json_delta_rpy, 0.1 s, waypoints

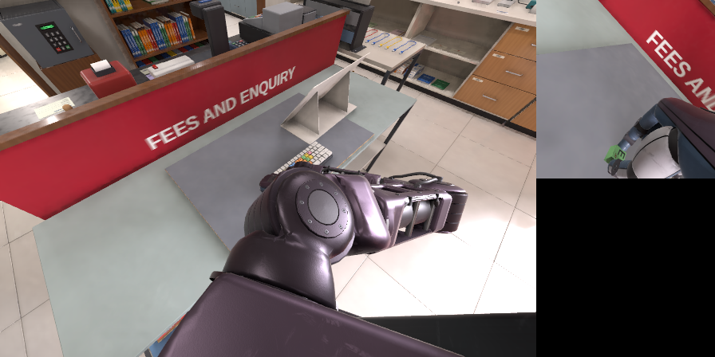R 173 -402 85, -1 2 -100, 95 -31 -1, 4, tips 13 28 105, 13 52 106, 6 37 55, -8 34 49, -18 34 44. Base. Head -72 54. Camera 70 -72 676, 18 -55 -81, -95 -30 0

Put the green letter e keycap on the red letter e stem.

{"arm": {"position": {"x": -8.9, "y": -36.9, "z": 1.7}, "rotation": {"roll": 0.5, "pitch": 0.0, "yaw": 13.4}, "grip": 0.01, "thumb": {"thumb_x": 0.2, "thumb_y": 7.6, "thumb_z": -2.1}, "index": {"index_x": 1.0, "index_y": -6.7, "index_z": -2.4}, "middle": {"middle_x": -0.1, "middle_y": -0.1, "middle_z": 0.1}, "ring": {"ring_x": -0.2, "ring_y": -0.2, "ring_z": 0.5}, "little": {"little_x": 0.5, "little_y": 0.0, "little_z": -0.2}}, "base": {"forward": 0.5, "left": 0.6, "turn_left": 0.0}, "head": {"pan": 0.4, "tilt": 0.1}}
